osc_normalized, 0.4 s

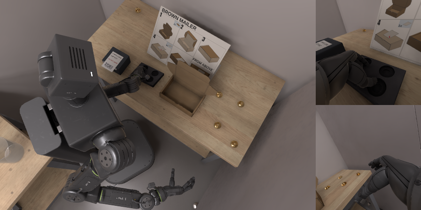R 253 -382 139, 80 48 -36, 58 -79 21, 81, tips 13 -10 103, 18 89 104, 3 90 105, -11 90 102, -24 88 86. L 381 202 27, 57 -9 -82, -15 -99 0, 24, tips 14 -16 104, 13 -67 105, 5 -38 54, -8 -35 48, -18 -34 44. Base. Camera 151 -349 1200, 15 28 -95, 87 -50 -1

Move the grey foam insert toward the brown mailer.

[0.000, 0.000, 0.000, 0.000, 0.000, 0.000, -1.00, 0.000, 0.000, 0.000, 0.000, 0.000, 0.000, 0.000, 0.000, 0.000, 0.000, 0.000, 0.000, 0.000, 0.000, 0.000, 0.000, 0.003, -0.003, 0.000, 0.000, 0.000, 0.37, 0.002, 0.067, 0.008, -0.006, -0.077, 0.007, 0.000, 0.000, 0.005, 0.000, 0.000, 0.000, -0.002, 0.001, 0.008, 0.000, 0.000, 0.000]
